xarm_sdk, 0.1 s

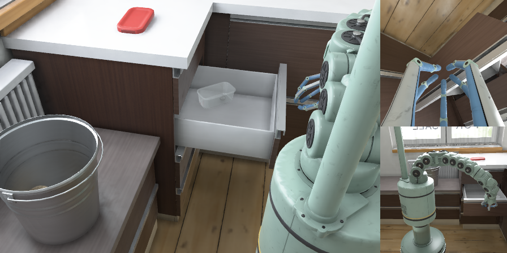R 455 -409 647, 53 34 -78, 64 44 63, 31, tips 0 -22 191, 20 -7 192, 13 18 191, -12 17 191, -20 -7 192. Camera -247 540 1430, 65 -42 -63, -54 -84 1
arm.set_servo_cartesian([455.1, -408.5, 646.5, 141.0, 0.7, 124.0])
arm.set_gripper_position(143)
arm.move_thumb(0.0, -21.7, 191.1)
arm.move_index(20.3, -6.6, 191.7)
arm.move_middle(12.8, 17.6, 191.2)
arm.move_ring(-12.5, 17.2, 191.2)
arm.move_little(-20.3, -6.6, 191.5)

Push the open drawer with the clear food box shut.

arm.set_servo_cartesian([454.8, -399.1, 622.4, 138.1, 0.3, 125.4])
arm.move_index(19.7, -6.8, 191.6)
arm.move_middle(13.0, 17.5, 191.1)
arm.move_ring(-12.7, 17.1, 191.2)
arm.move_little(-20.3, -6.3, 191.5)
